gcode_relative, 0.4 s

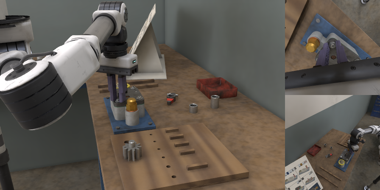R 510 -41 77, 0 0 -100, -77 64 0, 18. Base. Camera 400 -822 383, 21 91 -36, 97 -24 -3

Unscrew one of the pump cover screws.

G91 G1 X0.0 Y0.0 Z0.0 A0.0 B0.0 C-2.9 S17.6
